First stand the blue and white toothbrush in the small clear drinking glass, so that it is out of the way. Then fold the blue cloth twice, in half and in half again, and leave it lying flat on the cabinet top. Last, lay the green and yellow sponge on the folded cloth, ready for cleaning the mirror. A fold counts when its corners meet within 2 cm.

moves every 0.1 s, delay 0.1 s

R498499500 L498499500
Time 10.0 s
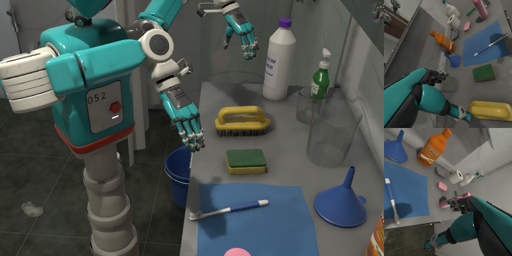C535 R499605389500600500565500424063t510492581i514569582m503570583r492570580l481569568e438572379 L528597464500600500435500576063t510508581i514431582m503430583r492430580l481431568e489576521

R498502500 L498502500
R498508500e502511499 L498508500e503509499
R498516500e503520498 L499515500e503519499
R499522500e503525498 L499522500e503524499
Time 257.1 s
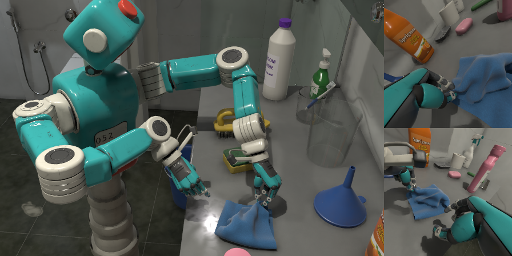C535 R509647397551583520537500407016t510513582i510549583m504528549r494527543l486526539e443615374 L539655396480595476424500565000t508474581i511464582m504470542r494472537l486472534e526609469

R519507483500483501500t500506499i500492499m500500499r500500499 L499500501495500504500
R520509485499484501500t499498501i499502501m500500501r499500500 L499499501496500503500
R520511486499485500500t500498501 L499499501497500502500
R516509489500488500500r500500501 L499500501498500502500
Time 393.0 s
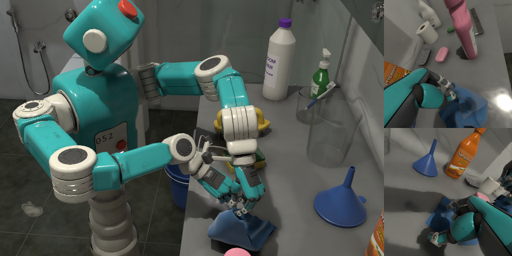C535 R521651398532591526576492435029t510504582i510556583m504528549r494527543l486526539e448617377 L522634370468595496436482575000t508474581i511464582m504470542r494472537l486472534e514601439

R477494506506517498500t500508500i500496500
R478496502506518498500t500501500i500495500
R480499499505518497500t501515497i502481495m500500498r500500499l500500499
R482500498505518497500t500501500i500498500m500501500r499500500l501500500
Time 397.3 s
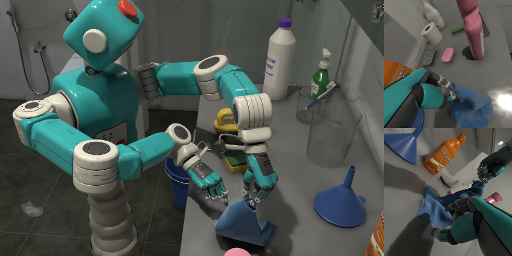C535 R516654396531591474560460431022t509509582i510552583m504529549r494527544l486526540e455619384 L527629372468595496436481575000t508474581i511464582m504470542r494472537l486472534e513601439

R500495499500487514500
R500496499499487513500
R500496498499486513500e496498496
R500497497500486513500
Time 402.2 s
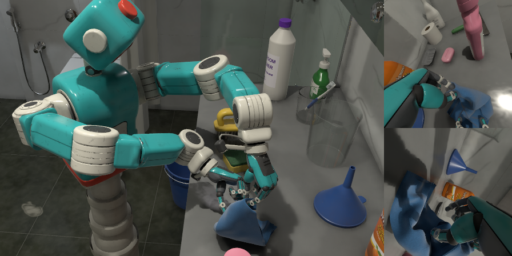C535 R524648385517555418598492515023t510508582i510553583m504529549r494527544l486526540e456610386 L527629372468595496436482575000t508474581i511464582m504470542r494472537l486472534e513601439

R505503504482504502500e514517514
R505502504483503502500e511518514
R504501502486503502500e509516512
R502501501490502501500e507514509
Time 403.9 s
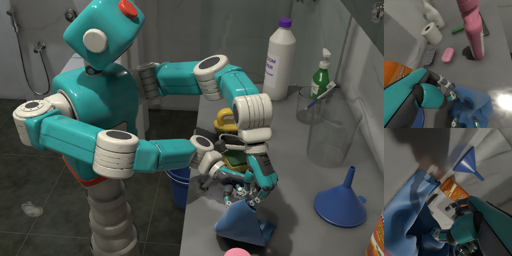C535 R527649386509526404600500510023t510508582i510553583m504529549r494527544l486526540e463619394 L527629372468595496436482575000t508474581i511464582m504470542r494472537l486472534e513601439

R502502489500504500500
R502501490500502500500
R501500491
R501499492
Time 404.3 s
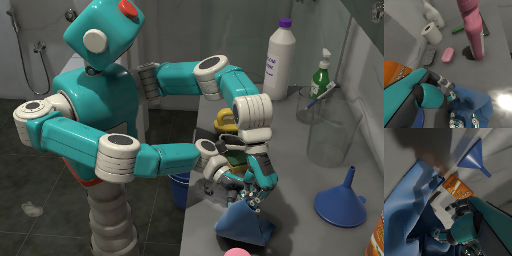C535 R529650382504526403600500504023t510508582i510553583m504529549r494527544l486526540e463622395 L527629372468595496436482575000t508474581i511464582m504470542r494472537l486472534e513601439

R500496496
R498494500
R498492501
R499491501e500502500
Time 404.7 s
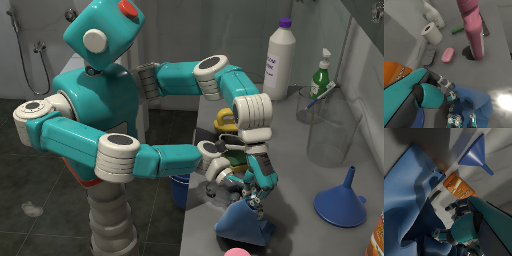C535 R530649380504526403600500504023t510508582i510553583m504529549r494527544l486526540e463622395 L527629372468595496436482575000t508474581i511464582m504470542r494472537l486472534e513601439

R499491501500501500500
R498492500
R498494500
hold
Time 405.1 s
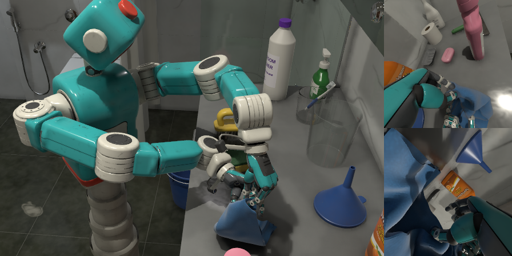C535 R530646380503526403600500503023t510508582i510553583m504529549r494527544l486526540e463621394 L527629372468595496436482575000t508474581i511464582m504470542r494472537l486472534e513601439

hold
hold
R498498501 L498503501
R498496502 L499507500
R497495502 L499509500
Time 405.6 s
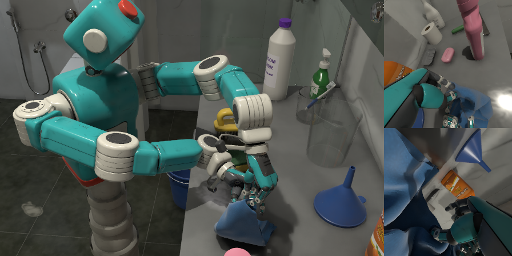C535 R530645380503526403600500503023t510508582i510553583m504529549r494527544l486526540e463621394 L527629372468595496436482575000t508474581i511464582m504470542r494472537l486472534e513601439

R497495502 L498508501
hold
hold
hold
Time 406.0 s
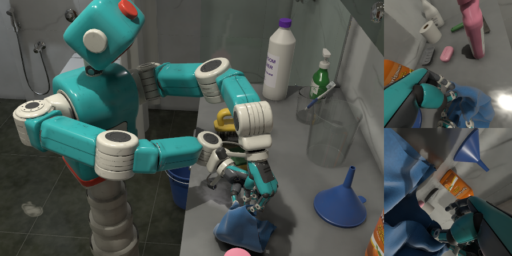C535 R530644381503526403600500504023t510508582i510553583m504529549r494527544l486526540e463620394 L528632371468595496436482575000t508474581i511464582m504470542r494472537l486472534e514602439

hold
R496499500t500503500i500497500l500500499
R495499500t501508499i501492499m500500499r500500499
R495499500t500505500i500495500m499500500r500500499
R495499500t500509500i500491500m500500501r500499500
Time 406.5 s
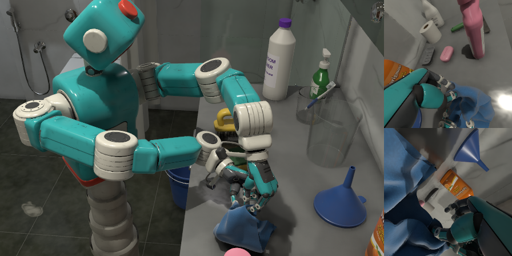C535 R529644381503526403600500503016t510512582i511548582m504529548r494527543l486526539e463620394 L528632371468595496436482575000t508474581i511464582m504470542r494472537l486472534e514602439

R494499501t500502500i500498500m500500501r500500501
R494499501t501509498i501492498m500500499r500500499l500500499
R495499500t500504500i500496500m500501500r500501500l500500501
R496499499i499498501m500501500l500500501
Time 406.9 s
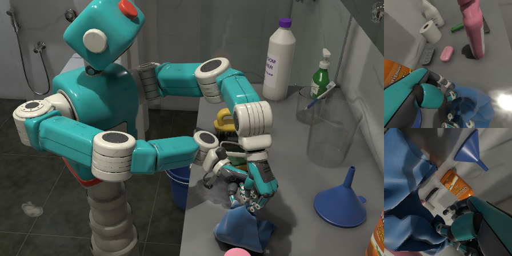C535 R528644381503526403600500504006t511520581i511542582m504529549r494527543l486526539e462619393 L528632371468595496436482575000t508474581i511464582m504470542r494472537l486472534e514602439

R496500500t499501501i499499501m500500501r500500501
Rt499504500i500496500
Rt500505500i501495500
Rt500505500i501495500
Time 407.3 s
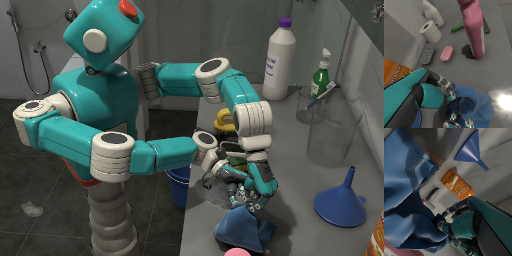C535 R527644381503526403600500504001t510523582i510539583m504529549r494527544l486526540e462619392 L528632371468595496436482575000t508474581i511464582m504470542r494472537l486472534e514602439

Rt500505500i501495500
Rt500505500i501495500
Rt500507500i501494499
Rt500508499i501494498
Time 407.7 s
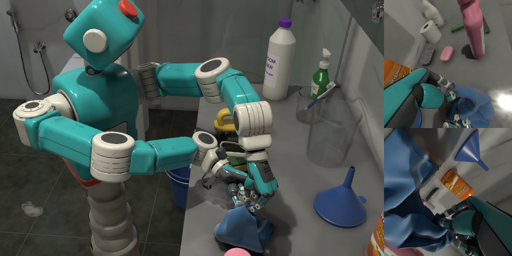C535 R527644381503526403600500503000t510526583i511536584m504529549r494527544l486526540e462619392 L528632371468595496436482575000t508474581i511464582m504470542r494472537l486472534e514602439

Ri501493497
Rt500511497i500492497m500500499
Rt501517495i501487495m500500498r500500498l501500499
Rt502522492i503482492l501500498
Rt502522491m500500498
Ri502482491m500500498r500500498
Rt502522491m500500498l500500498
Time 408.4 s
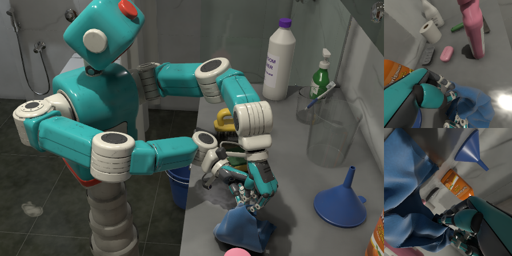C535 R527644381503526403600500504000t510527583i511535583m504529548r494527542l486526538e462619392 L528632371468595496436482575000t508474581i511464582m504470542r494472537l486472534e514602439

Rm500500498r500500498
Rm500500498r500500498
Rm500500498l500500498
Ri504480491m500500498r500500498
Rm500500498
Rl500501499
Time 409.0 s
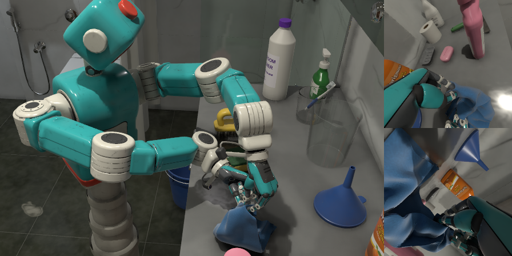C535 R527644381503526403600500503000t510528583i511536583m504529544r494527539l486526535e462619392 L528632371468595496436482575000t508474581i511464582m504470542r494472537l486472534e514602439

Rm500500498r500501499
hold
Rl500501500
Rr499501499
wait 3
R497498502503499499500
R496498503507499498500
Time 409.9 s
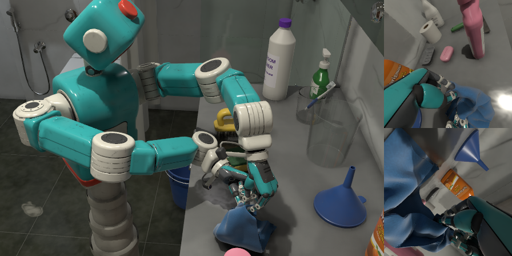C535 R527644381504526404600500504000t510527583i511536583m504529542r493528537l486527534e462619392 L528632371468595496436482575000t508474581i511464582m504470542r494472537l486472534e514602439

R494497504511498497500
R492496505514498496500
R491496506517497495500
R491497506518497495500
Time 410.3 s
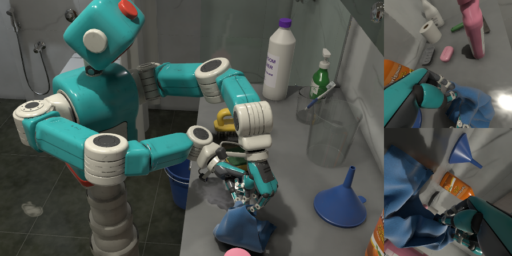C535 R525643383508542410600495506000t510527583i511536583m504529542r493528537l486527534e459618389 L528632371468595496436482575000t508474581i511464582m504470542r494472537l486472534e514602439

R490497506518497496500
R490497506518497496500e489498488
R490497506518497495500e489493489
R491498505518498495500e489492490
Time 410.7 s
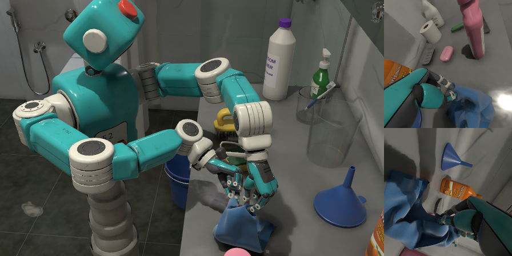C535 R522643386515564424599486508000t510527583i511536583m504529542r493528537l486527534e454617383 L528632371468595496436482575000t508474581i511464582m504470542r494472537l486472534e514602439

R492498505516498496500
R494498504513498497500
R495498503508498498500
R496499502505499498500
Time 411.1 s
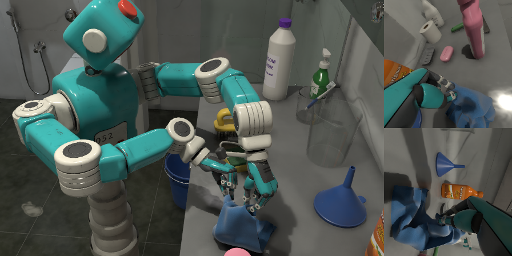C535 R520643388521577440598480507000t510527583i511536583m504529542r493528537l486527534e450615379 L528632371468595496436482575000t508474581i511464582m504470542r494472537l486472534e514602439

hold
hold
hold
hold
R498498501503500499500 L498500502
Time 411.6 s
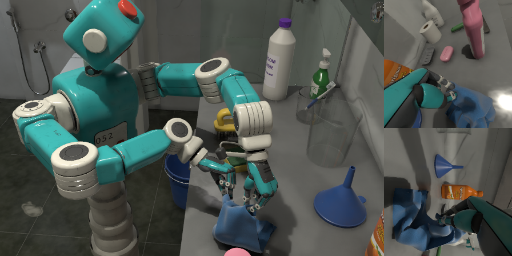C535 R520643388522579443597478507000t510527583i511536583m504529542r493528537l486527534e449616378 L528632371468595496436482575000t508474581i511464582m504470542r494472537l486472534e514602439

R498497501506499498500
R497496501509499496500 L499500502499500501500
R496495500512499494500
R496494500515499493500 L498499503499500501500
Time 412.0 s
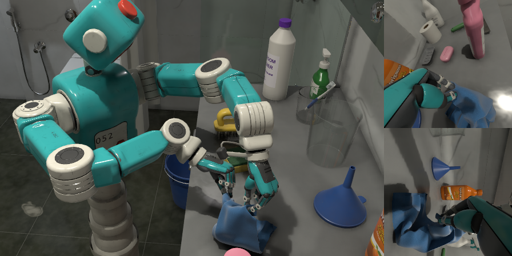C535 R519642389526583451596474506000t510527583i511536583m504529542r493528537l486527534e447616377 L528632371467594496436481575000t508474581i511464582m504470542r494472537l486472534e514602439

R495493500516499493500 L498498503498500501500
R495493500516499493500 L498498502498500501500
R496493500516498493500 L498499502498500502500
R496494500516498493500 L498499502
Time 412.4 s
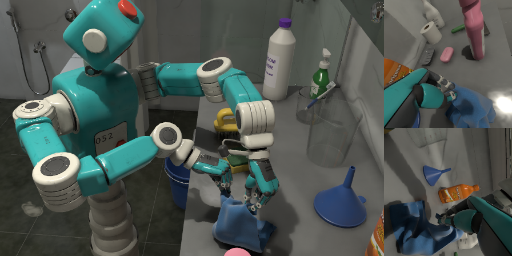C535 R518639389535589472593463500000t510527583i511536583m504529542r493528537l486527534e442619374 L528632372466594494437482575000t508474581i511464582m504470542r494472537l486472534e515603440

R495494500516499492500 L498499502499500501500
R495494500517499492500 L498499502499500501500
R496494500516498493500 L498499502499500501500
R497495501513498494500 L498499502499500501500
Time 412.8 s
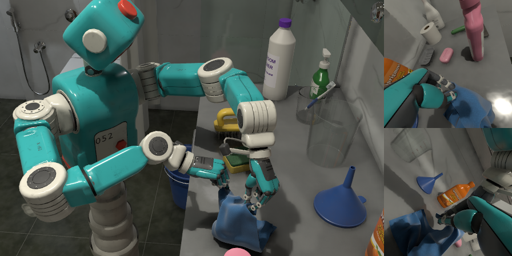C535 R517637389545589495589455492000t510527583i511535583m504529542r493528537l486527534e437622371 L528632372464593492437482576000t508474581i511464582m504470542r494472537l486472534e515603440

R497497501510499496500 L498499502499499501500
R498498502506500497500
R498498502504500498500 L498499502499500500500
hold
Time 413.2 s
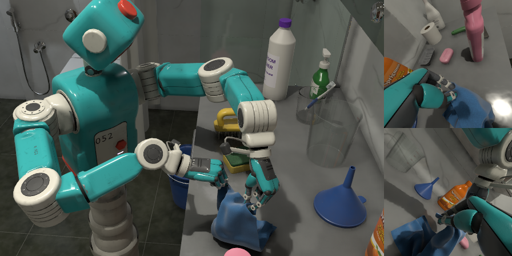C535 R517635389550586507586451487000t510527583i511535583m504529542r493528537l486527534e435625370 L528631372463592491437482575000t508474581i511464582m504470542r494472537l486472534e515603441

hold
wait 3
R500500502
hold
hold
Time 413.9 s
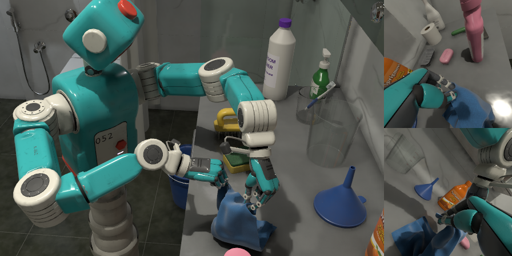C535 R517635390550586508586451486000t510527583i511535583m504529542r493528537l486527534e435625370 L528631372463592490437482576000t508474581i511464582m504470542r494472537l486472534e516603441

hold
R493501495500502500500 L498502500499500500500
R488503489500504500500 L498503499498500499500
R487503486500505500500 L497503499498501499500
R489503486500505500500 L497503499498501499500
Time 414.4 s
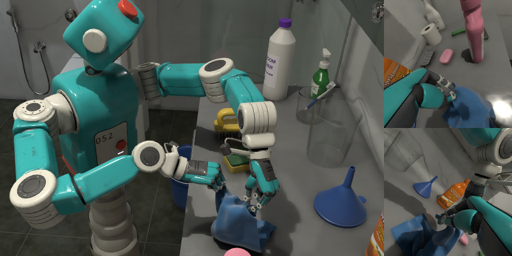C535 R515636387551586506586451484000t510527583i511535583m504529542r493528537l486527534e432626369 L528632371463592489437484576000t508474581i511464582m504470542r494472537l486472534e516603441

R490503487500505500500 L497504498497501499500
R490502488500505500500 L497504498
R489502488500505500500 L497503498498500499500
R489502488500505499500 L496502499497500499500
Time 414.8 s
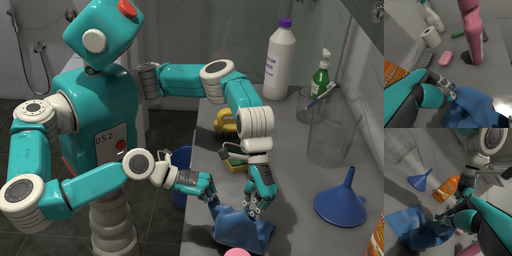C535 R511638381551586503584451478000t510527583i511535583m504529542r493528537l486527534e427627368 L527634369464592487438487577000t508474581i511464582m504470542r494472537l486472534e516604441

R489502489500504499500 L496503499
R491502490500504500500 L497503499498501500500
R494501494
hold
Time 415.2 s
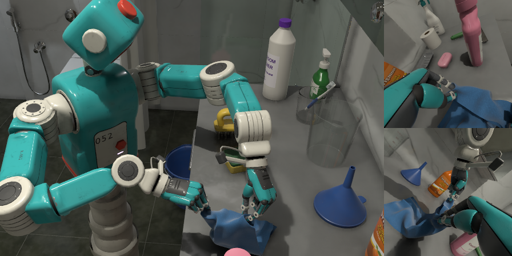C535 R507639376552586500582450472000t510527583i511535583m504529542r493528537l486527534e423628367 L527635368465592484438490578000t508474581i511464582m504470542r494472537l486472534e516605441

hold
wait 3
L499500503
hold
hold
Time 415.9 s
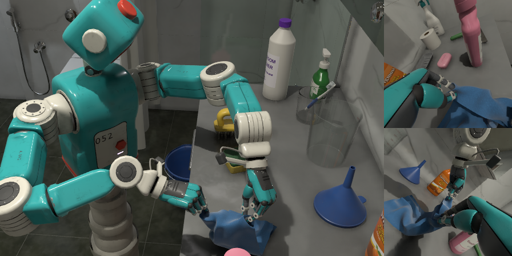C535 R506639375551586499582451472000t510527583i511535583m504529542r493528537l486527534e422627367 L527635368464592484439490578000t508474581i511464582m504470542r494472537l486472534e517605441

L499499502
hold
hold
hold
R505502508501499500500 L505502509498502500500
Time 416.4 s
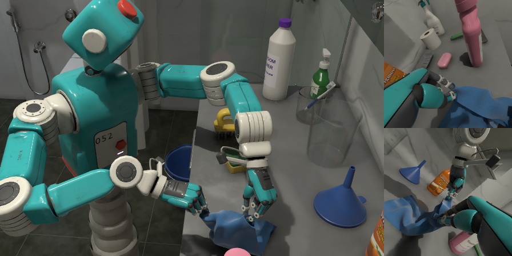C535 R506639375551586499582451472000t510527583i511535583m504529542r493528537l486527534e422627367 L527635368464592484439490578000t508474581i511464582m504470542r494472537l486472534e517605441

R511505515502497500500 L511505516497505500500
R514507520502496500500 L514508519496507500500
R514507520502496500500 L513510519496507500500
R512509518502497500500 L512512518496507500500
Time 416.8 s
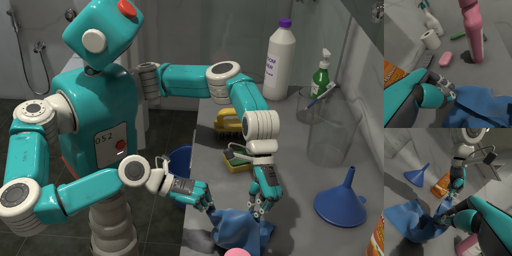C535 R510641380551586503583451473000t510527583i511535583m504529542r493528537l486527534e427629368 L531637373463591483443493582000t508474581i511464582m504470542r494472537l486472534e520608446

R509511516502497500500 L510513516497507500500
R508513514502497500500 L509514514497506500500
R508514512502497500500 L508516512497506500500
R507514511502497500500 L506516511497506500500e503511504
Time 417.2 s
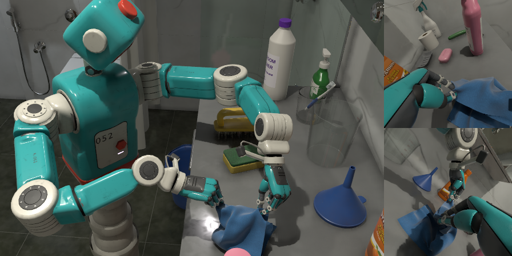C535 R515645387551586508585452476000t510527583i511535583m504529542r493528537l486527534e432632370 L536643379461590482452497588000t508474581i511464582m504470542r494472537l486472534e524613453

R506513512501497500500 L505516511497505500500
R505511510501498499500 L505514509
R504509508 L503511507
R503510506500500500500 L502510506
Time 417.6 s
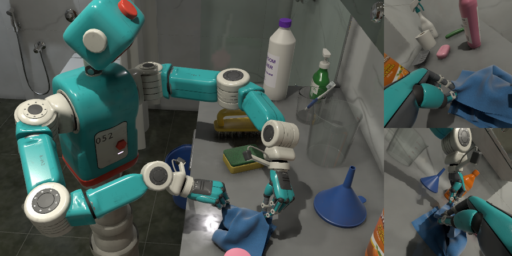C535 R519651391550586512585453478000t510527583i511535583m504529542r493528537l486527534e435636373 L540650383460590481458500591000t508474581i511464582m504470542r494472537l486472534e525618456

R502511506 L501510505
R502511505 L502510505
R501509504 L501510505500501499500
R500505503 L500506504
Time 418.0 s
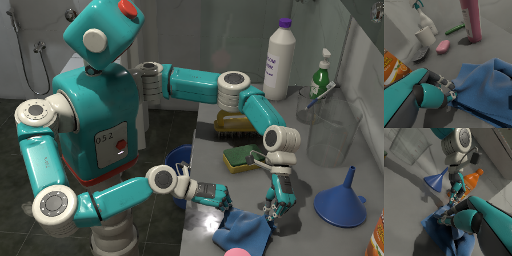C535 R521656394550586512585453478000t510527583i511535583m504529542r493528537l486527534e437639375 L541655385460590481458500591000t508474581i511464582m504470542r494472537l486472534e526620457

hold
R498500500
hold
hold
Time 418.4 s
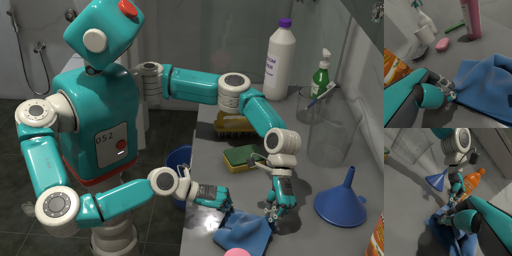C535 R521657394550586512585453478000t510527583i511535583m504529542r493528537l486527534e438640375 L542656386460590481459501591000t508474581i511464582m504470542r494472537l486472534e526621457

hold
L497499500
R498499500
L497499500
hold
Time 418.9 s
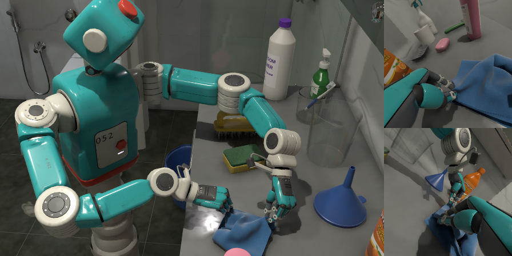C535 R521657394550586512585453478000t510527583i511535583m504529542r493528537l486527534e437640375 L542656385460590481459501591000t508474581i511464582m504470542r494472537l486472534e526621457

hold
R498501501 L497501502
R498503502 L497503503
R498504503 L498505503
R498504503 L498506502
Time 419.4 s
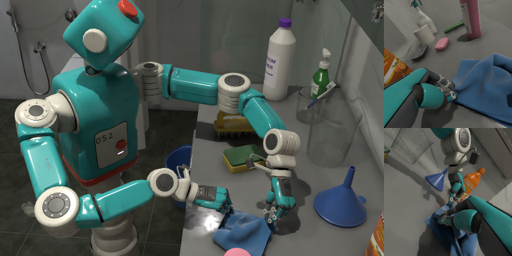C535 R521658394550586512585453478000t510527583i511535583m504529542r493528537l486527534e437641375 L542657386460590481459501591000t508474581i511464582m504470542r494472537l486472534e526621457

R498504502 L498505503
R498504502 L498505503
hold
hold
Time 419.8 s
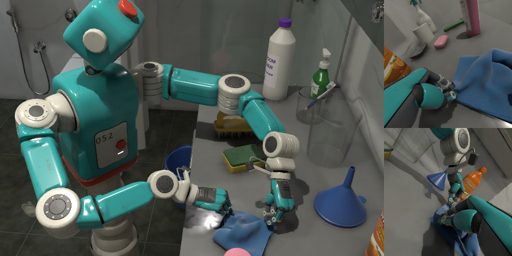C535 R521660395550586512585453478000t510527583i511535583m504529542r493528537l486527534e437642376 L542660387460590481459501591000t508474581i511464582m504470542r494472537l486472534e526623458

hold
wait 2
L498497502500495501500
L498494503500491501500
L498494503500487501500
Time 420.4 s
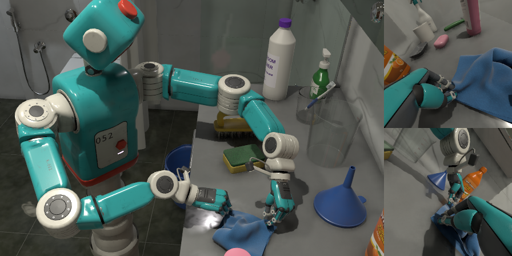C535 R521660395550586512585453478000t510527583i511535583m504529542r493528537l486527534e437642376 L542660387460590480456500590000t508474581i511464582m504470542r494472537l486472534e526623459

L498495503499483501500
L498496503499482501500e501486504
L498497502499482501500
L498498502499481501500
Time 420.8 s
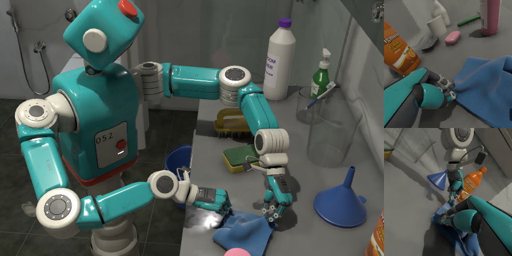C535 R521660395550586512585453478000t510527583i511535583m504529542r493528537l486527534e437642376 L542658387464589471437500578000t508474581i511464582m504470542r494472537l486472534e527618462

L497499502499481501500
L498500502499482501500
L498500501499483501500
L498501501499486501500
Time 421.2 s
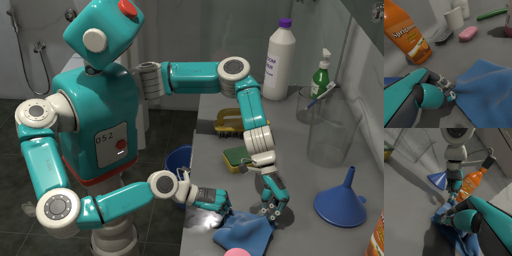C535 R521660395550586512585453478000t510527583i511535583m504529542r493528537l486527534e437642376 L542658388472588462419500559000t507474581i511464582m504470542r494472537l486472534e527613463

L498502501499490501500
L498504501
L497505501500498500500
hold
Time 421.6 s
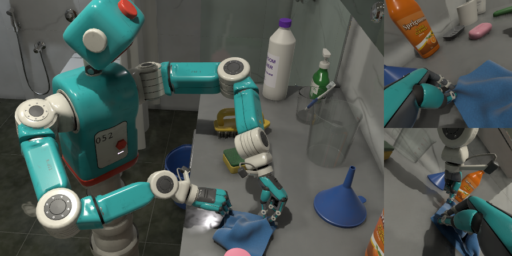C535 R521660395550586512585453478000t510527583i511535583m504529542r493528537l486527534e437642376 L542659388477587457411500546000t507474581i511464582m504470542r494472537l486472534e527614463

hold
L498500501
hold
Rt502521492
R499498501t501512496i502490496m500500501r500500501l500500501
R499496501t500493500i500507500m500500503r500499504l500499502
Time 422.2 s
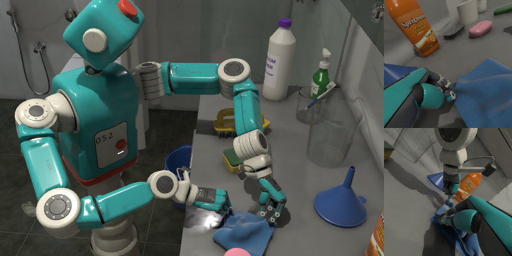C535 R521660395550586512585453478000t510527583i511535583m504529542r493528537l486527534e437642376 L542660388477587457411499546000t507474581i511464582m504470542r494472537l486472534e527615463

R498494501t500481499i499519499m500498505l501499504
R496493502t500478498i498521499m500499506r500499505l500499502
R495494502t500484498i499515499m500499503l500500501
R495495502t500493499i500505500m500501503l500500501
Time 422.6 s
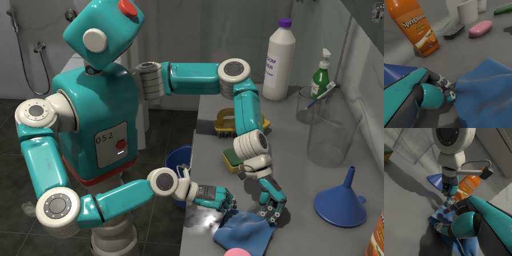C535 R521658395550586512585453478017t510513583i510551583m504528547r493527541l486526537e437641376 L542660388477587457411499546000t507474581i511464582m504470542r494472537l486472534e527615463

R495493501
R494490501
R494485502l500500501
R495481502
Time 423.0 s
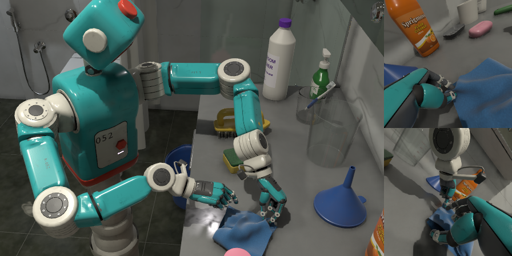C535 R519655396550586512585453478027t510506582i510556583m504529549r493527543l486526538e437640375 L542660388477587457411499546000t507474581i511464582m504470542r494472537l486472534e527615463

R497481501
R499484500
R499491500
hold
